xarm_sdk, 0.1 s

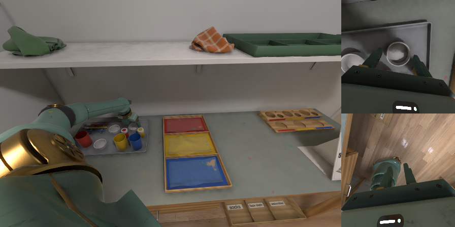R 361 -271 143, 5 0 -100, 0 -100 0, 30. L 405 642 39, 24 10 -97, 43 -90 1, 82. Base. Head 41 39. Camera 116 57 628, 58 51 -63, 66 -75 0
right.set_servo_cartesian([360.9, -270.6, 142.6, 179.8, -2.9, 0.2])
right.set_gripper_position(230)
left.set_servo_cartesian([404.7, 642.3, 38.9, 179.5, -14.9, 25.6])
left.set_gripper_position(633)
base.move(0.0, 0.0, 0.0)
head.move(41.4, 39.1)

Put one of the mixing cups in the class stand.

right.set_servo_cartesian([360.9, -270.6, 142.5, 179.8, -2.9, 0.2])
left.set_servo_cartesian([405.0, 642.4, 31.4, 179.6, -15.0, 25.6])
